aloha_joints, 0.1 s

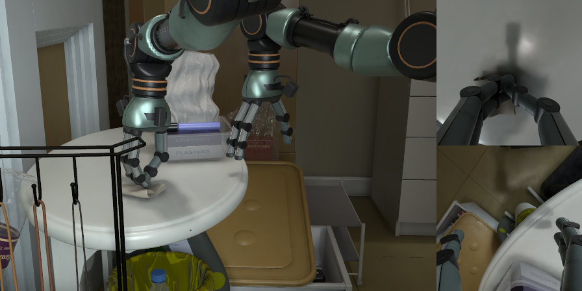R joints 28 -11 73 -10 -101 -87, 559 -155 700, 0 0 -100, 0 100 0, 126, tips 0 -75 146, 12 74 147, -12 74 147. L joints 51 -17 25 -17 -79 108, 621 81 668, 1 11 -99, 2 -99 -11, 0, tips 0 2 145, 12 -2 146, -12 -2 146. Torso joints 619. Camera -133 576 973, 72 -64 -27, -67 -75 0
[0.887, -0.297, 0.444, -0.300, -1.372, 1.889, 0.00, 0.000, 0.002, 0.145, 0.012, -0.002, 0.146, -0.012, -0.002, 0.146, 0.483, -0.190, 1.278, -0.172, -1.766, -1.516, 1.00, 0.000, -0.075, 0.146, 0.012, 0.074, 0.147, -0.012, 0.074, 0.147, 0.619]

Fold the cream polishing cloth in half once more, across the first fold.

[0.851, -0.302, 0.527, -0.309, -1.420, 1.873, 0.00, 0.000, 0.007, 0.144, 0.012, -0.006, 0.146, -0.012, -0.007, 0.145, 0.482, -0.191, 1.281, -0.172, -1.767, -1.516, 1.00, 0.000, -0.075, 0.146, 0.012, 0.074, 0.147, -0.012, 0.074, 0.147, 0.619]
